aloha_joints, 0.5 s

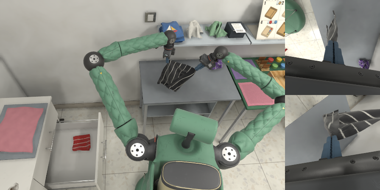R joints 102 51 -80 112 -65 74 -109, 699 -116 1052, 7 54 -84, 11 83 54, 2. L joints 130 37 -109 103 122 -85 -42, 714 101 1086, 3 -7 -100, 97 -22 4, 2. Torso joints 455. Base. Camera -408 204 2120, 61 3 -79, 10 -99 3
[2.261, 0.644, -1.898, 1.805, 2.122, -1.482, -0.730, 0.02, 1.788, 0.891, -1.389, 1.953, -1.130, 1.293, -1.900, 0.02, 0.455, 0.000, 0.000, 0.000]

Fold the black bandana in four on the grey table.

[2.314, 0.551, -1.900, 1.782, 2.035, -1.602, -0.917, 0.00, 1.703, 0.929, -1.375, 2.003, -1.145, 1.158, -1.923, 0.02, 0.455, 0.000, 0.000, 0.000]
